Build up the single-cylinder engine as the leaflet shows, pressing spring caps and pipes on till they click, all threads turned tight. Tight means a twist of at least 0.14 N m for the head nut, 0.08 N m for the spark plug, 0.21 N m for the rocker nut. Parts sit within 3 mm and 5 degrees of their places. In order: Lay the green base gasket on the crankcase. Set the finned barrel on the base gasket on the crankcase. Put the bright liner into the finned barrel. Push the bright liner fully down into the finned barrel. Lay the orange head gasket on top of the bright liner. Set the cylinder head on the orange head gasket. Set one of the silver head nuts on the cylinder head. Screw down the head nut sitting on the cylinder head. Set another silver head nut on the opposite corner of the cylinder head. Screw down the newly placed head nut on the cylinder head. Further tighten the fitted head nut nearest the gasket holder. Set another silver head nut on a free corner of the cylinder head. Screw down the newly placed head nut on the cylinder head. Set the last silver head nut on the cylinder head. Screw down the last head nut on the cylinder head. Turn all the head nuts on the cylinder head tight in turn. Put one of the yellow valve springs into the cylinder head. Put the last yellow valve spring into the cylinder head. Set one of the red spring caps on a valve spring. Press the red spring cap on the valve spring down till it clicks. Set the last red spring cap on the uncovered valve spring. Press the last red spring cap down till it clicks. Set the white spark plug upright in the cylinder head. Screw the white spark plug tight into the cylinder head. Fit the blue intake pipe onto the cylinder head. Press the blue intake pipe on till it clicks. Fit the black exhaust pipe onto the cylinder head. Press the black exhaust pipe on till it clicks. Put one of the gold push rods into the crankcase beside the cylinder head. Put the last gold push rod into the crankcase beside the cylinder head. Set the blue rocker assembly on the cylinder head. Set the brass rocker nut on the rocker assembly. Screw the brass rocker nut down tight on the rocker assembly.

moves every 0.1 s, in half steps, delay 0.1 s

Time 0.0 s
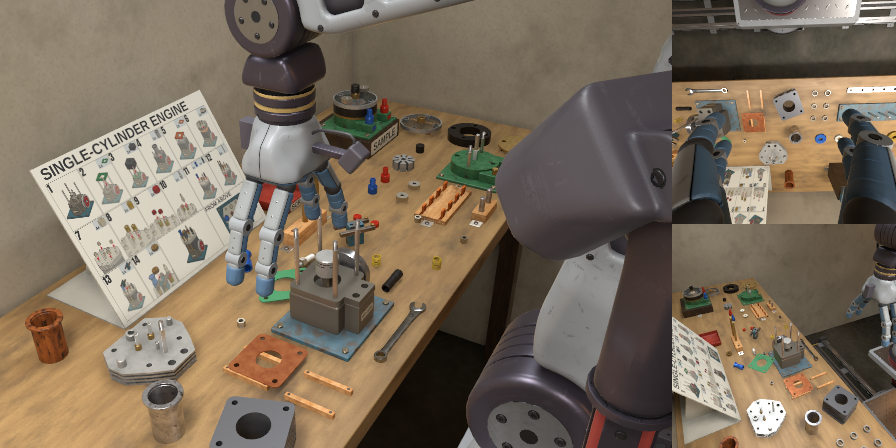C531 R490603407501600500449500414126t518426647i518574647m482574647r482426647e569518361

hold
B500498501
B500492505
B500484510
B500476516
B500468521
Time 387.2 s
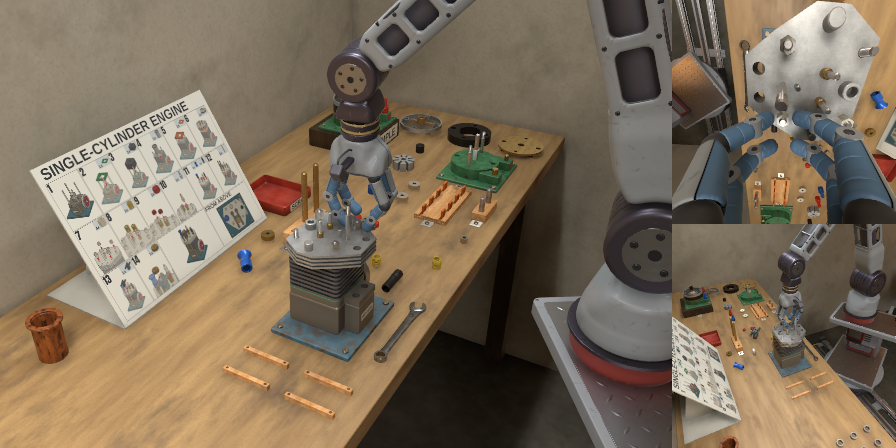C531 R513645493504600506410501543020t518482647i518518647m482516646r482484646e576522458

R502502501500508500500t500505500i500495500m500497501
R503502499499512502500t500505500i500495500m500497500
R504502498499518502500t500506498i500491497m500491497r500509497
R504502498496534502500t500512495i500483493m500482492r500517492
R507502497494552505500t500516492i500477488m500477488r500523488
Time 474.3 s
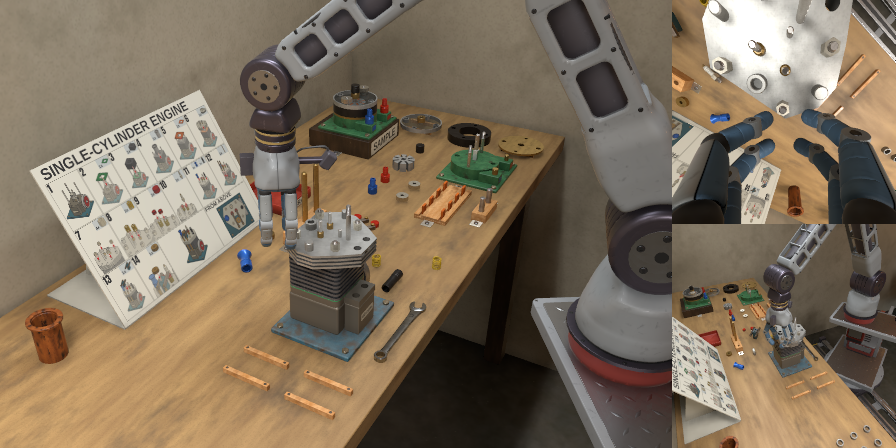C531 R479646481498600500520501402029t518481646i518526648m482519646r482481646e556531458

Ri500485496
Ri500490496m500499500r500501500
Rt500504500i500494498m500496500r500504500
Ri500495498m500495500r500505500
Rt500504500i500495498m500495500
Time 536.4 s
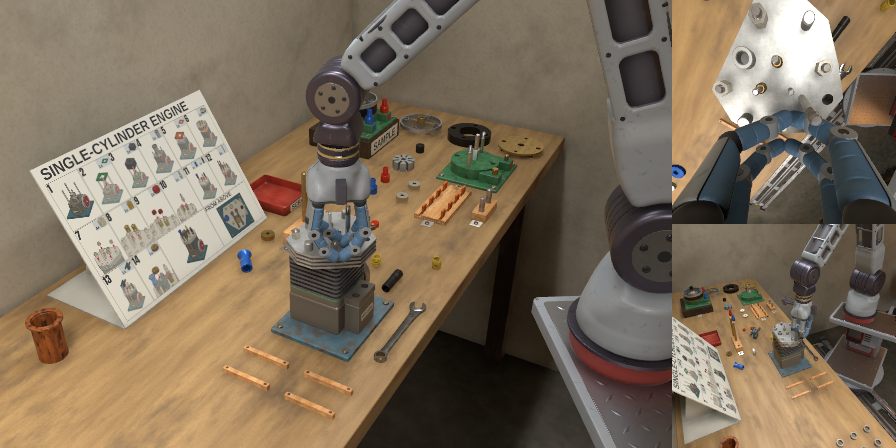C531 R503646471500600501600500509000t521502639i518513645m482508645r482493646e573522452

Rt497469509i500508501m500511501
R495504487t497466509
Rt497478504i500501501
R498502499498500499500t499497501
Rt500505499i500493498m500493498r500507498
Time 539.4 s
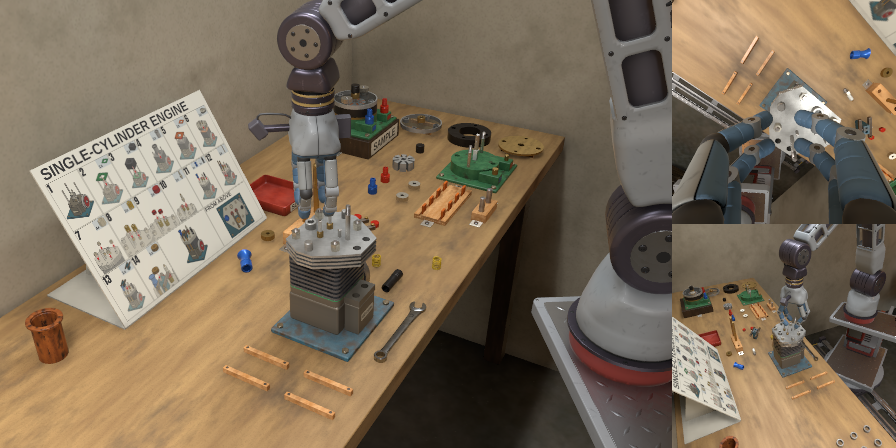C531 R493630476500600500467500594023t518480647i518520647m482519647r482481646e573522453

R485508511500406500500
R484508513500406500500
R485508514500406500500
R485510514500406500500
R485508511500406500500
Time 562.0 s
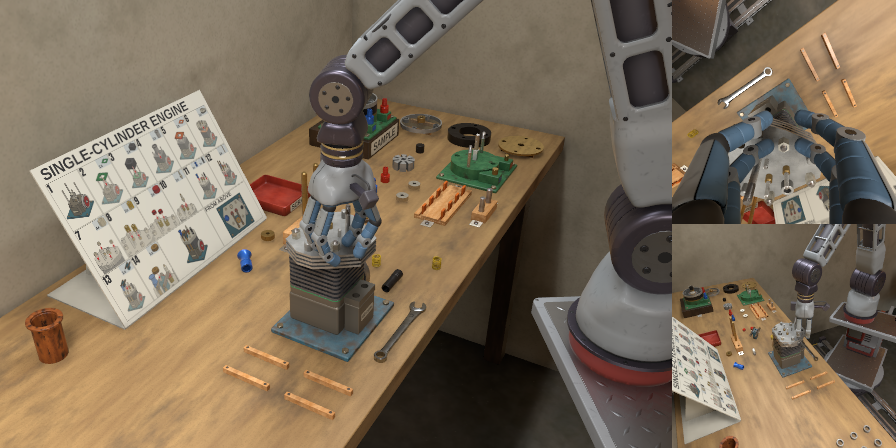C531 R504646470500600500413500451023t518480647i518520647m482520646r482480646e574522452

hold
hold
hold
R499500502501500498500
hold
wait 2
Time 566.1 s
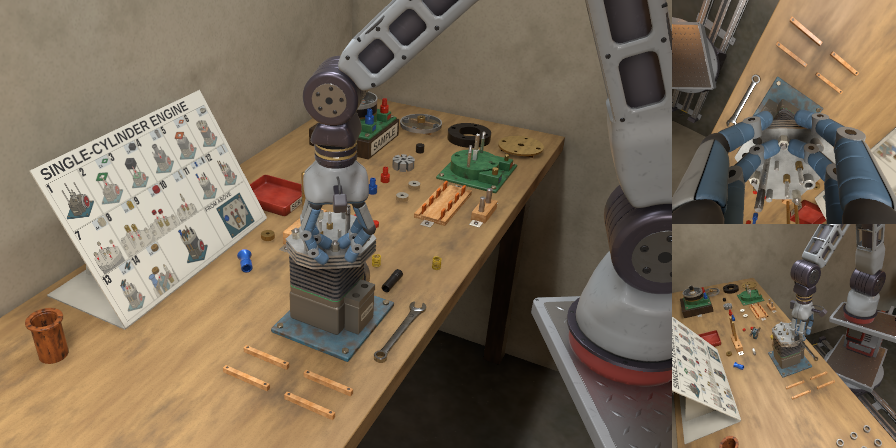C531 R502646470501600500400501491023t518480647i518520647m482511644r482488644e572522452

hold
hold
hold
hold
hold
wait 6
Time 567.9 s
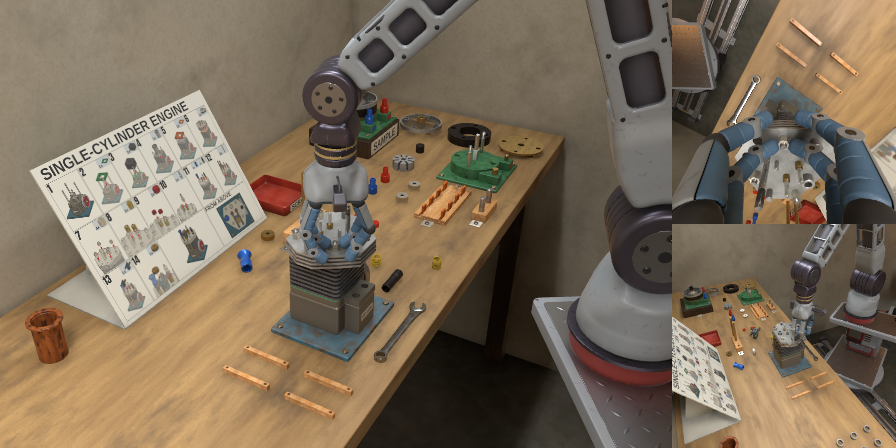C531 R502645470501600500400501491024t518480647i518520647m482513645r482485645e573522452

R501498498t500498500i500502500m500501499r500500499
Rt500499500
R501498498
hold
hold
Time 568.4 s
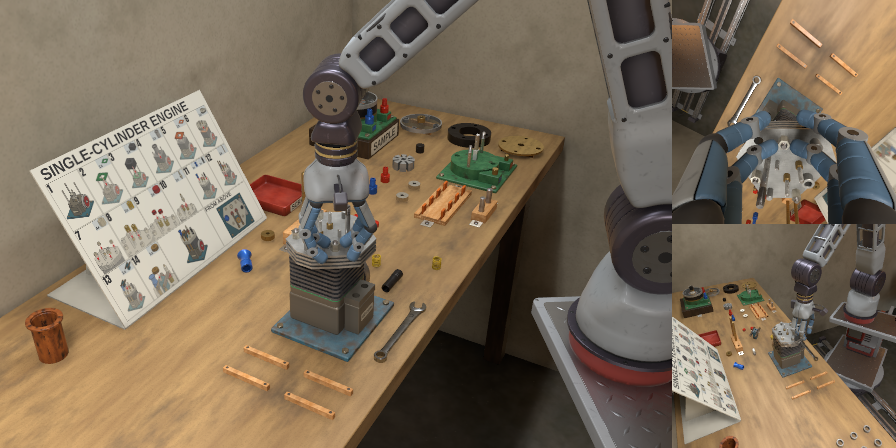C531 R503645469501600500400501491028t518478647i518522647m482514644r482485644e573522452

Rm500504502r500496501
Ri500499500m500505502r500495502
Rm500506503r500495502
hold
Rm500503501r500498501
R499502502
hold
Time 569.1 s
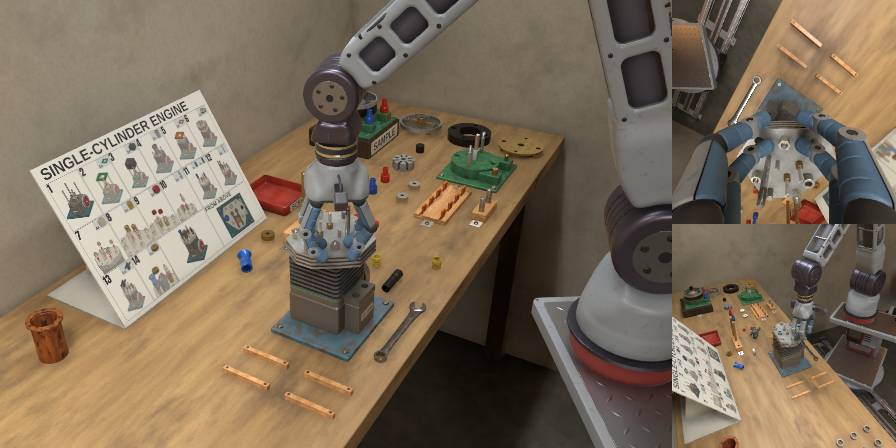C531 R503645470501600500400501491027t518478647i518521647m482521647r482480647e573522452

R500500500r500499500
hold
hold
R500480500t500502499i500498499m500498499r500502499
R500456500t500509497i500487496m500488496r500513496
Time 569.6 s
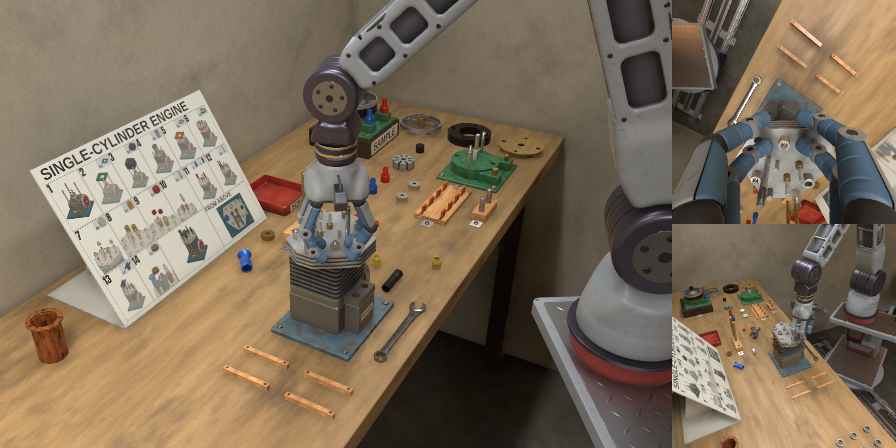C531 R503644470501600500400501491027t518478647i518521647m482521646r482479647e574522452

R500426500500506500500t500502500i500498500m500499500r500501500
R500412500500516500500t500506498i500490497m500491497r500509497
R500424500500544500500t500497502i500505502m500504502r500495502
R500454500500572500500t500498501
R500482500500588500500m500505502
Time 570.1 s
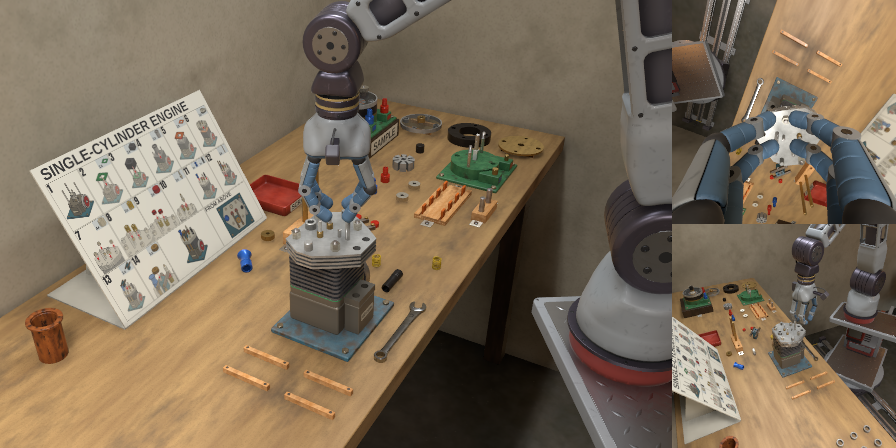C531 R502626470501600500402501520018t518482646i518516646m482516646r482483646e583519449

R504494501500594500500
R502504501500594500500
R503506499499594502500
R502508501499594502500
R502506501500596500500
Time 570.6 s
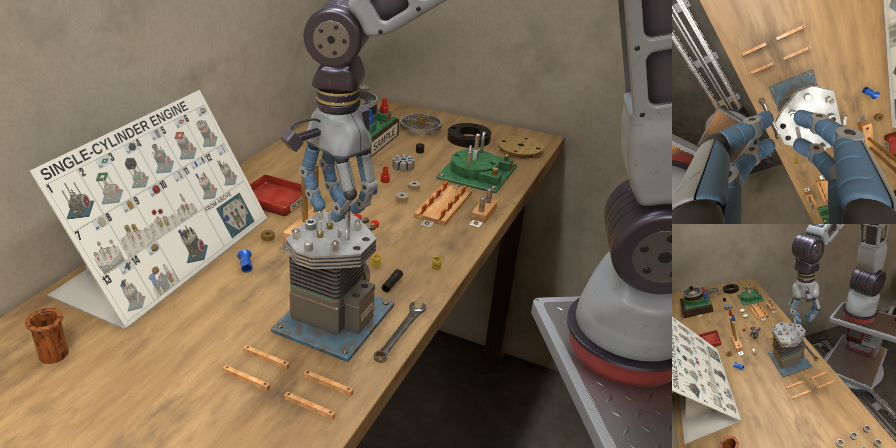C531 R503626470500600500450500587022t518481647i518519647m482519646r482481647e584519449

R502506501500596500500
R503506499500596500500
R503506499500594500500
R502508501500594500500
R502508501500594500500
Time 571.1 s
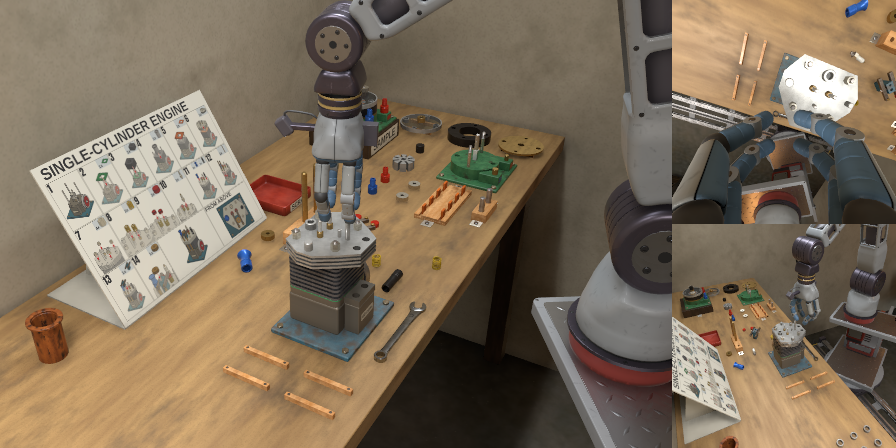C531 R504628470501600500533500594022t518481647i518519647m482519646r482481647e583519450

R502514501500594500500
R503536499500588500500
R503556499500576500500
R500560500500548500500
R500552500500522500500
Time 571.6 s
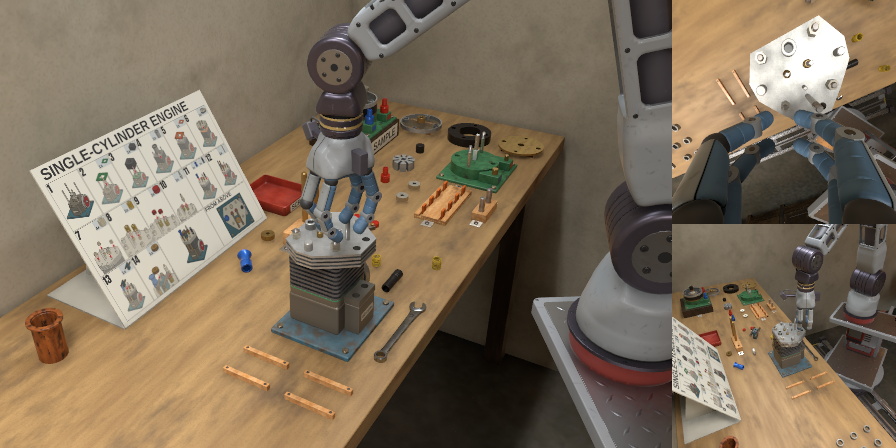C531 R504638470501600500586499552022t518481647i518519647m482519646r482481647e578520451

R500530500
hold
hold
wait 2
R500514500
R500526500500502500500
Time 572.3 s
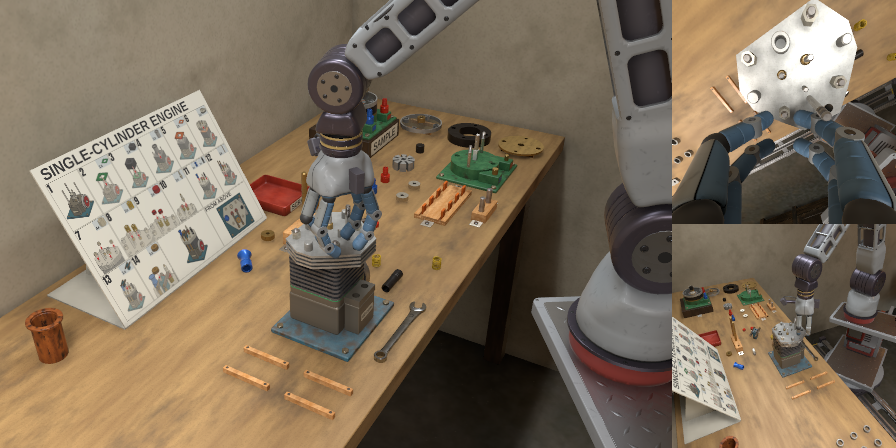C531 R504643470501600500587499549022t518481647i518519647m482519646r482481647e575521452

R499524502
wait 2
R500500500
Rt500501500i500499500m500499500r500502500
R499502502t500505500i500495500m500496500r500505500
R499504502501500503500
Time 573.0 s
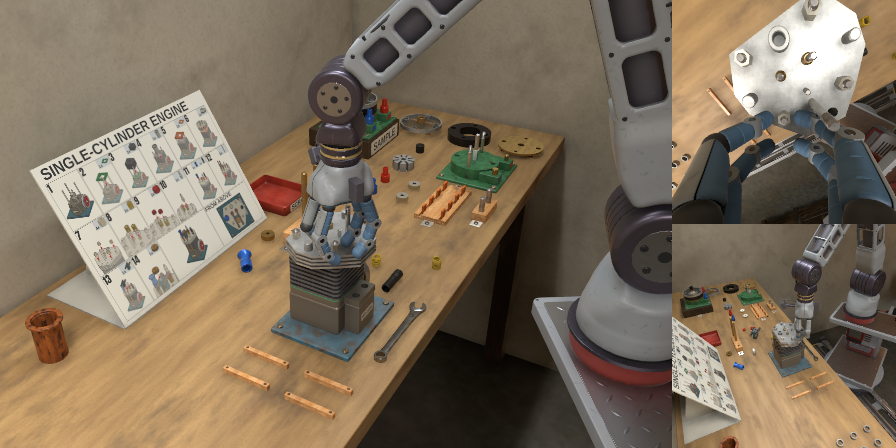C531 R504646470501600500587499549017t518484646i518517646m482517646r482484647e574522452

Rt500505500m500496500r500505500
Rt500505500i500496500m500496500r500505500
Rt500505500i500496500m500496500r500505500
Rt500502500i500501500m500496500r500505500
Rt500499500i500501500m500496500r500505500
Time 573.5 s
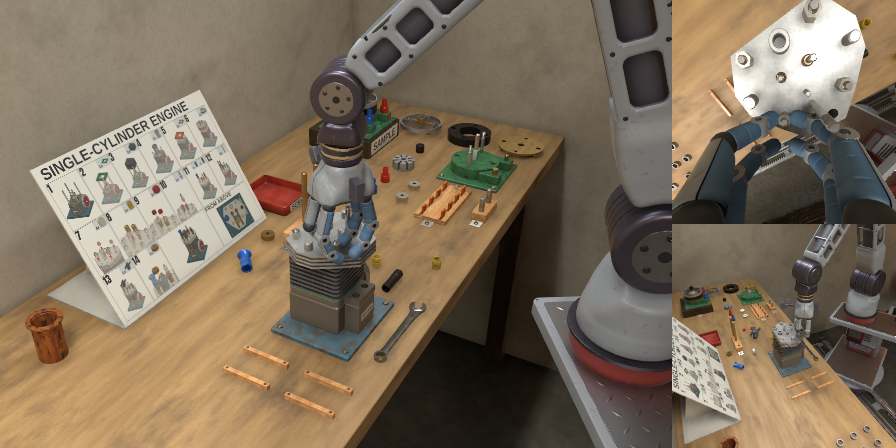C531 R504646470499600501587500549010t518488647i518514647m482512646r482490647e574522452

Rm500496500r500505500
Rm500495500r500505500
Rm500495500
Rt500501500m500498500r500501499
Rt500518492i500476489m500476486r500525485
Rt500533478i500456468m500457464r500544462
Rt500542466i500446448m500449444r500552442
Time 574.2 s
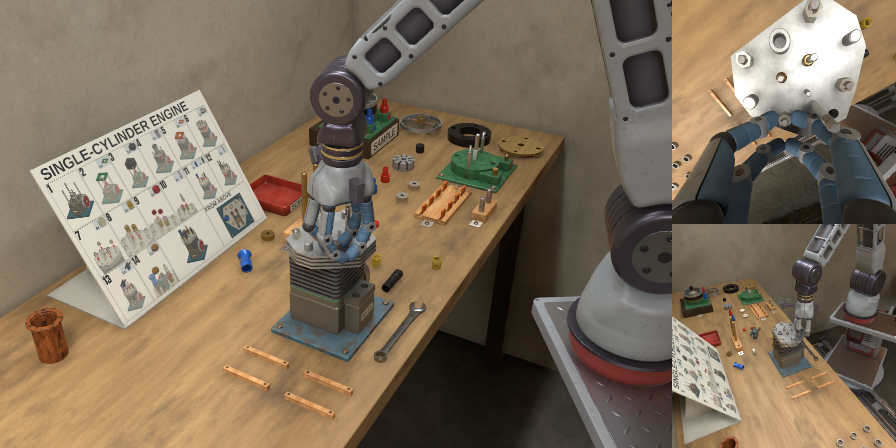C531 R504646470499600500587500549007t518490646i518513646m482506646r482496646e574522452

R500502500498504499500t500540467i500447449m500450446r500551444
R498500499498522499500i500447450
R496500499500542500500r500550445
R494500498500542500500
R497500498500532500500
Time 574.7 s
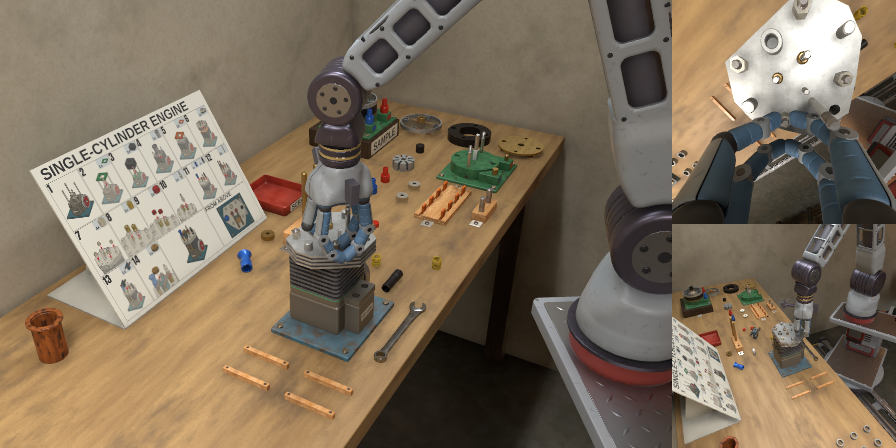C531 R503646470500600500595500532005t517491645i518513645m482505645r482497645e573522452

R498500499500518500500
hold
hold
R501500498500512500500t503539469
R498500499500520500500
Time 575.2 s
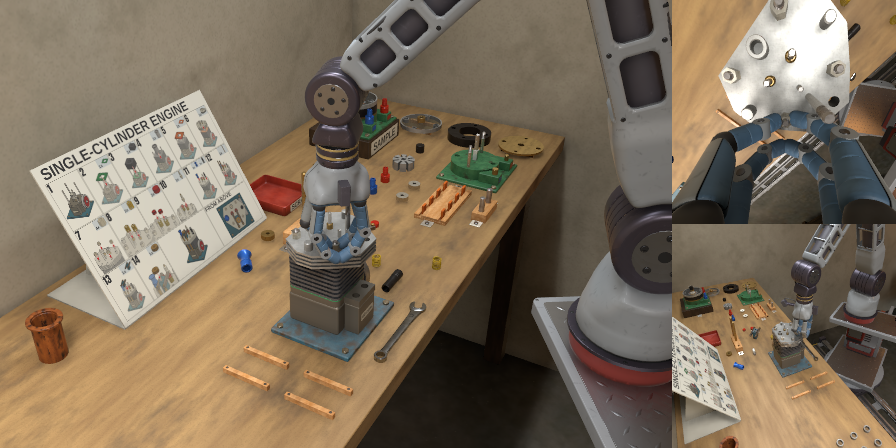C531 R502646470500600500598500522005t516491645i518513645m482505645r482497645e573522452

R498500499498520499500
R499500497498514499500
R501500488500508500500t498534472i500450452
R497500491500504500500t497525479i500452454m500450447r500551445
Rt497486508i500506503m500502502r500499502
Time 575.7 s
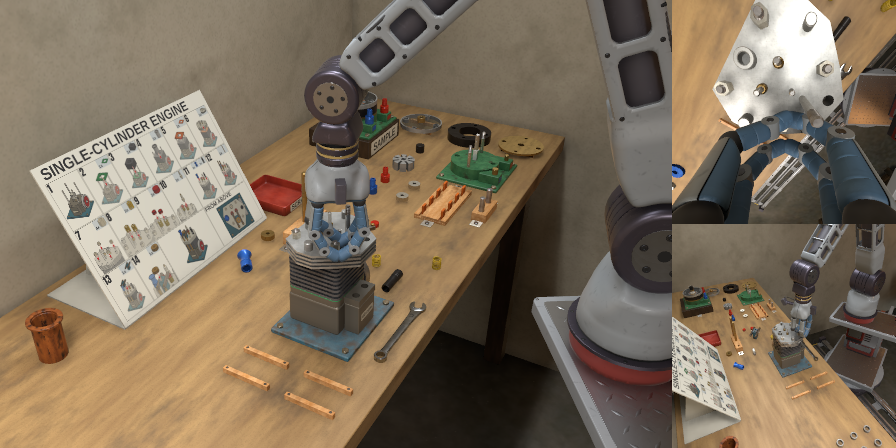C531 R503646471500600500600499509000t521504638i518508643m482505645r482497645e572522453

Rt497490508m500499502
R496500488
Rt497493507
Rt497503499i500475488m500474485r500526485
Rt496518486i500453466m500455462r500545462
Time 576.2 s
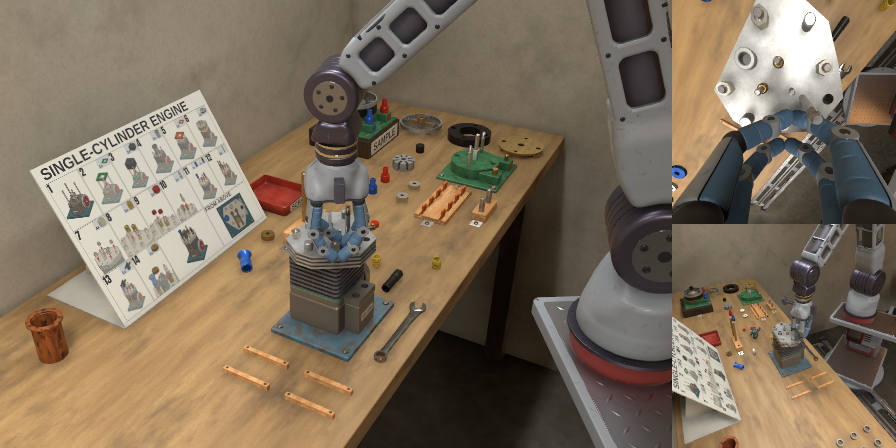C531 R502646471500600501600500509000t522505641i518515647m482507648r482494648e572522452

Rt496529473i500443444m500446440r500554439
Rt496528474r500554439
Ri500448448m500448442r500554440
R500500500500500500500
Rm500448443
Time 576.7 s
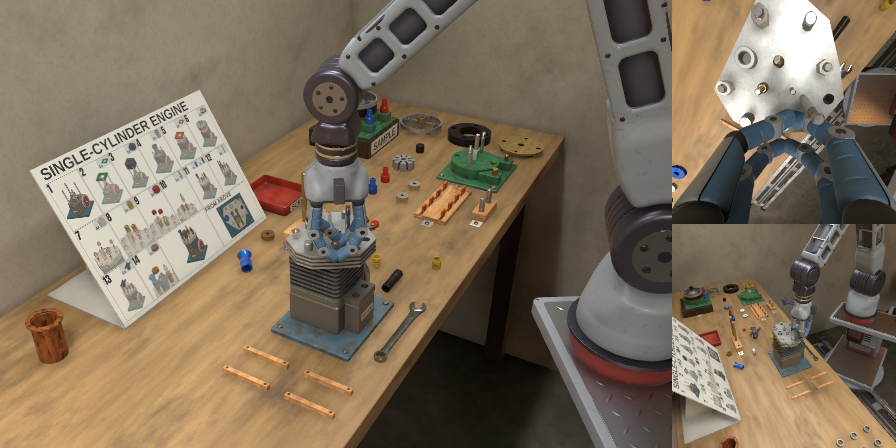C531 R503646471501600501600499509000t522506640i518509645m482504646r482496646e572522452

hold
R498500496
Ri500447447
Rt496527475
hold
hold
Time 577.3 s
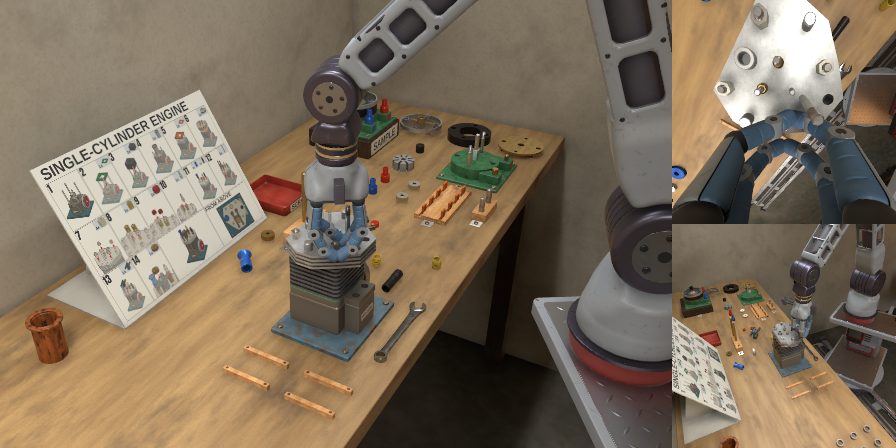C531 R503646471501600501600499509000t522506639i518511646m482504646r482496646e572522452

Ri500446446
Rt497525478i500448450m500449447r500552445
Rt498511491i500461472m500464472r500537470
Rt498488503i500491494m500496495r500505494
Rt498475507i500508501m500514501r500486501
Ri500511502m500514501r500485501
Rt499477508i500511503
Rt498482505m500507501
Rt498495501
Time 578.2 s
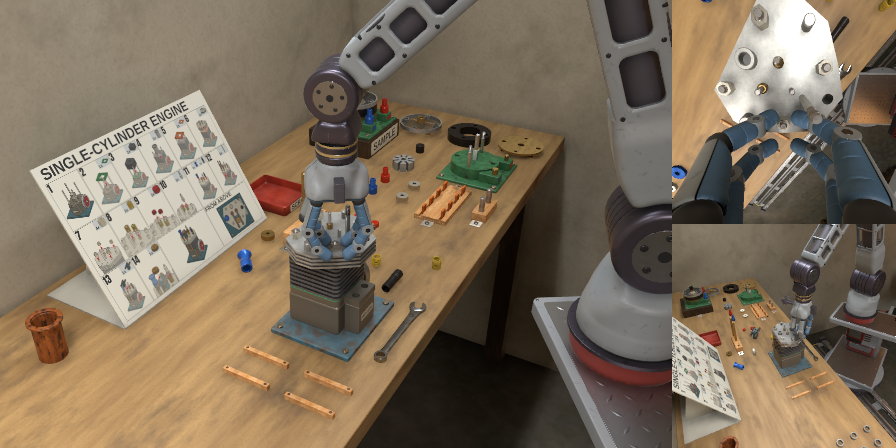C531 R502646471501600501600499509019t520482646i518517646m482517646r482482647e572522452

Ri500502500
Ri500502500
R500500500t499501500
R500498500i500502500
Rt499502500i500501500
R500498500t500501500
Rt501501500i500499500
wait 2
R502500494500480500500
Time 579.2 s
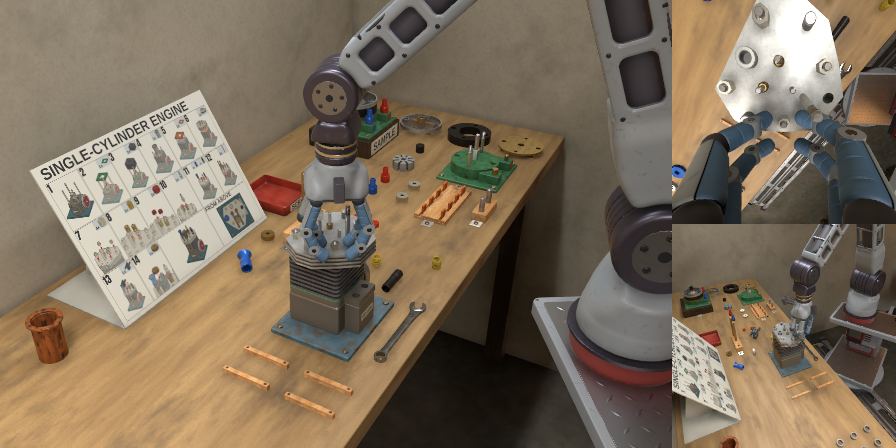C531 R502645471501600501600499509023t519480647i518519646m482519647r482481647e573522452

R504500491500456500500
R509500494499436502500
R509502501498430499500
R506502502500452500500
R502502501
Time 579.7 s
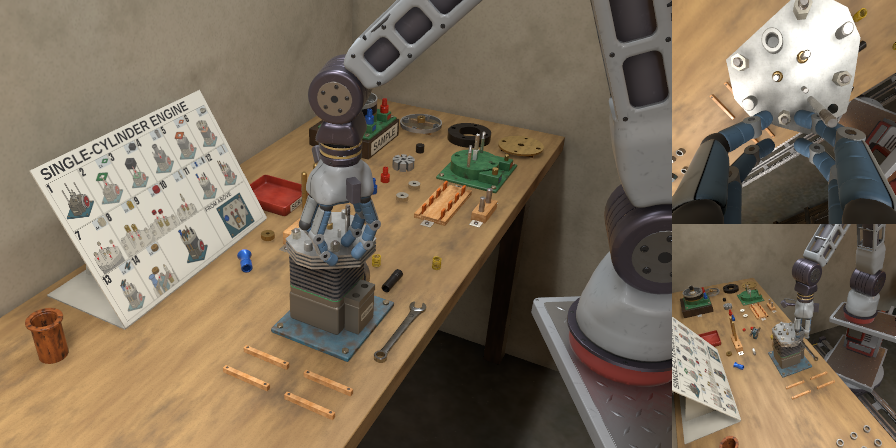C531 R504646470501600500586499551023t519480647i518519646m482519647r482481647e574522452

hold
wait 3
R500502500t500502500i500499500m500498500r500502500
R502504501t500505500i500495500m500495500r500506500
Rt500505500
R500504500498500499500t500505500m500495500r500506500
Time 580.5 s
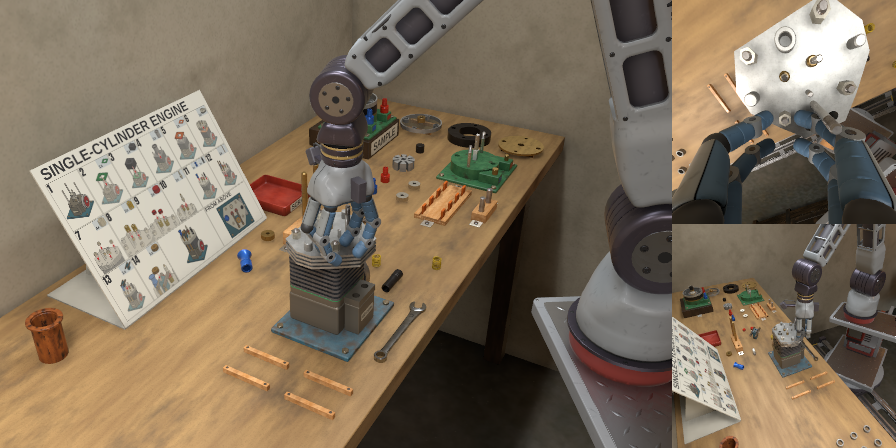C531 R504646470500600500584500554016t519484647i518516646m482516647r482484647e574522452

Rt500505500i500495500m500495500r500506500
Rt500505500m500495500r500506500
Rt500505500i500501500m500495500r500506500
Rt500501500i500501500m500495500r500506500
Rm500495500r500505500
